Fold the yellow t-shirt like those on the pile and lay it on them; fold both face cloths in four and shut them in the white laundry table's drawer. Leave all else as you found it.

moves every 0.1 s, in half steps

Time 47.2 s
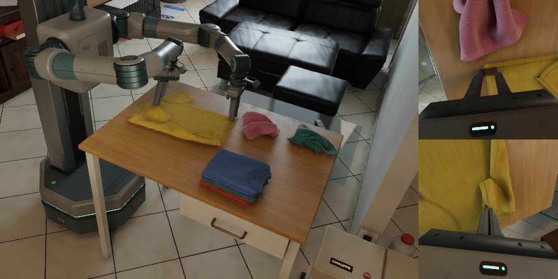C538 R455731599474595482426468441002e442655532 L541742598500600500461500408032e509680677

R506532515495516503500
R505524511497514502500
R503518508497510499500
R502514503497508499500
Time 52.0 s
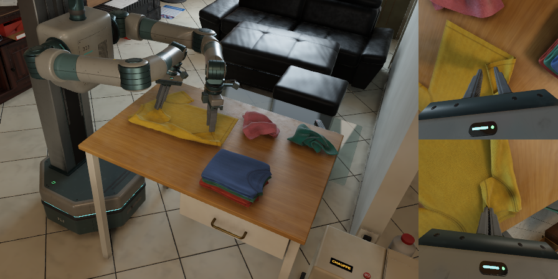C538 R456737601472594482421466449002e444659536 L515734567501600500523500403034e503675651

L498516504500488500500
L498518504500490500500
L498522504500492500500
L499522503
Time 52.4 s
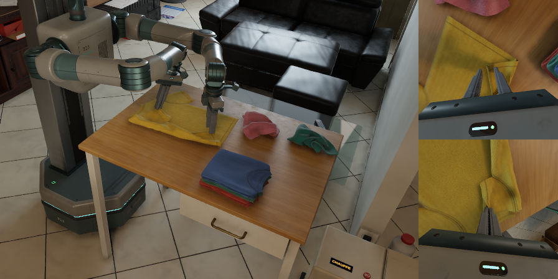C538 R456737601472594482421466449002e444659536 L515737567500600500528500404034e503677651

L501522502
L500516500
L498510501
L497504499
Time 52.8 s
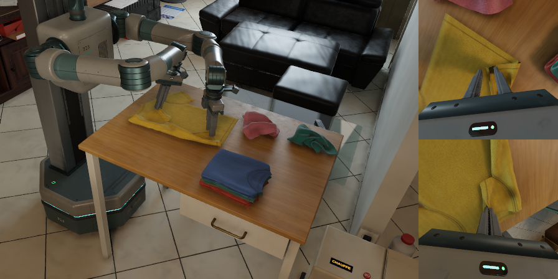C538 R457737601472594482421466449002e444659536 L515740567500600500529500404034e503679651

hold
hold
L499500498500500500495
L499500498500500500490
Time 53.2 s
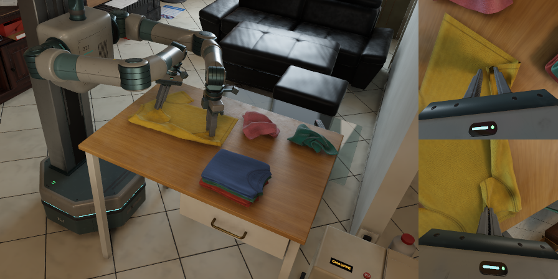C538 R456737601472594482421466449002e444659536 L515741567500600500529500404029e503679651

L501498497
L499498496500500500494
L499498496
L498498494500500500496
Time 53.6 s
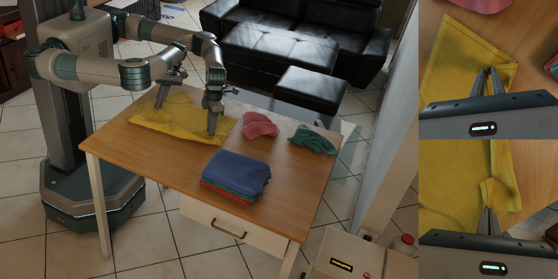C538 R456737601472594482421466449002e444659536 L515741566500600500529500404018e503679651

L499498496
L501498494500500500495
L501498494
L499496496500500500497
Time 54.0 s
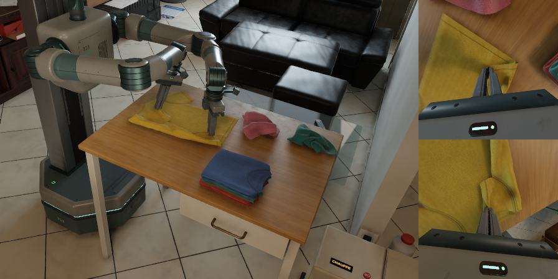C538 R456737601472594482421466449002e444659536 L516741566500600500529500404008e502679650

L499496496
L499498496
L501500494
L501500494
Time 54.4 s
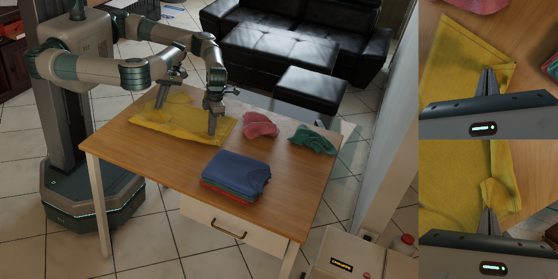C538 R456737601472594482421466449002e444659536 L516740565500600500529500404003e502679649

hold
L499500498
hold
hold
L499494498499502498500
